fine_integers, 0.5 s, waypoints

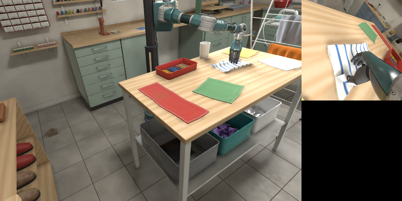R 601 -237 867, 1 3 -100, -22 -97 -3, 48, tips 11 26 126, 21 90 125, 4 86 125, -12 90 122, -27 92 108. Camera 284 -1645 1379, -21 82 -54, 98 21 -6
60102,-23682,86695,-30934,3507,-58,4755,1106,2553,12558,2072,8971,12524,419,8643,12511,-1224,9028,12163,-2743,9151,10840

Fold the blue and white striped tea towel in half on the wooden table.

60031,-23462,86257,-30918,3451,-23,7735,701,-387,12377,2076,8994,12523,420,8951,12570,-1298,9009,12116,-2720,9197,10832
